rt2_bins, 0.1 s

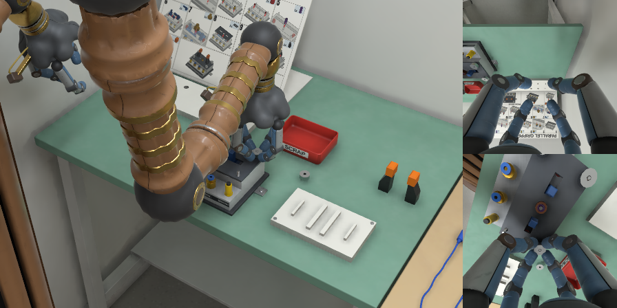R 570 -55 78, 0 1 -100, 99 -12 0, 19, tips 0 -19 178, 18 1 178, -1 19 177, -19 -1 177. L 380 304 221, 46 6 -88, -72 61 -33, 50, tips 0 35 179, 35 0 179, 0 -35 179, -34 0 179. Base. Camera -348 -800 1102, 56 50 -66, 67 -74 0

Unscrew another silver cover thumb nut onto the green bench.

0 128 128 128 128 128 166 250 128 128 128 128 128 128 128 128 128 128 128 128 128 128 128 128 128 128 191 128 128 128 128 128 128 128 128 128 128 128 128 128 128 128
